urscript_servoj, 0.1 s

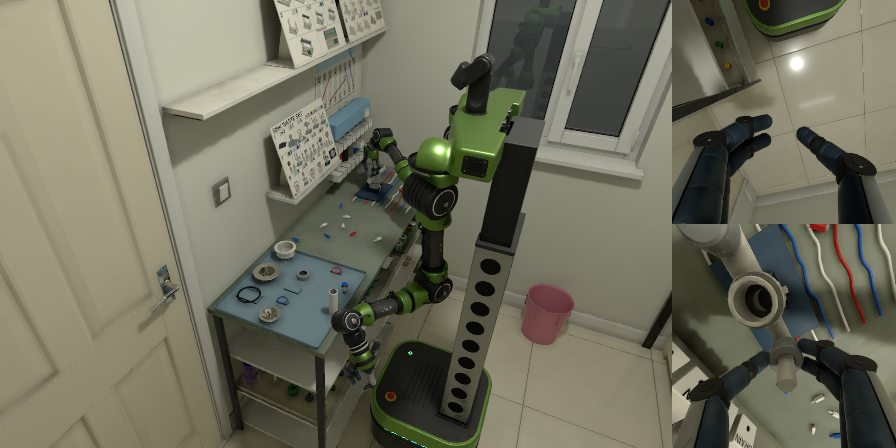R joints 38 32 82 10 -75 166, 589 -592 927, 0 0 -100, -92 40 0, 29, tips 0 -23 145, 12 23 146, -12 23 147. L joints 58 -17 114 -40 -103 -86, 160 477 765, 0 0 -100, -94 35 0, 26, tips 0 22 146, 12 -21 146, -12 -21 146. Torso joints 607. Base. Camera -169 1314 1980, 37 -74 -56, -89 -45 0
servoj([0.6597, 0.5556, 1.4252, 0.1696, -1.3012, 2.9043]) # right
rq_move(196) # right
set_thumb([0.000, -0.023, 0.145]) # right
set_index([0.012, 0.023, 0.146]) # right
set_middle([-0.012, 0.023, 0.147]) # right
servoj([1.0108, -0.2888, 1.9957, -0.7065, -1.8046, -1.5017]) # left
rq_move(202) # left
set_thumb([0.000, 0.022, 0.146]) # left
set_index([0.012, -0.021, 0.146]) # left
set_middle([-0.012, -0.021, 0.146]) # left
set_torso([0.607])
set_base([0.000, 0.000, 0.0000])

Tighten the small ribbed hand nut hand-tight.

servoj([0.6883, 0.5722, 1.3958, 0.3386, -1.3536, 2.6511]) # right
rq_move(189) # right
set_thumb([0.000, -0.025, 0.145]) # right
set_index([0.012, 0.026, 0.146]) # right
set_middle([-0.012, 0.026, 0.147]) # right
set_base([0.000, 0.000, 0.0002])
